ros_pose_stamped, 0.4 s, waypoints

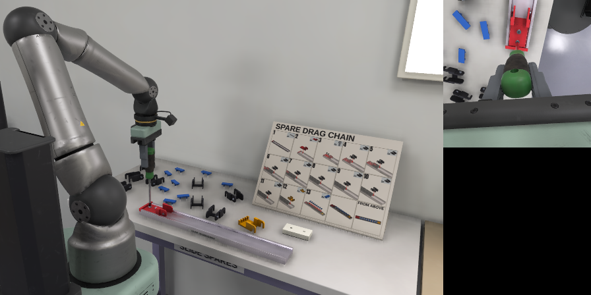R 380 146 179, 0 0 -100, -98 -20 -1, 32. Base. Camera -469 -567 603, 83 45 -32, 48 -88 2
pose: {position: {x: 0.3805, y: 0.1461, z: 0.1790}, orientation: {x: -0.773, y: 0.634, z: 0.000, w: 0.003}}
gripper: {position: 0.0317}
base: {forward: 0.0000, left: 0.0000, turn_left: 0.000}

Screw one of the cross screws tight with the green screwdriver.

pose: {position: {x: 0.3813, y: 0.1455, z: 0.1760}, orientation: {x: -0.756, y: 0.654, z: 0.001, w: 0.003}}
gripper: {position: 0.0223}
base: {forward: 0.0000, left: 0.0002, turn_left: 0.000}
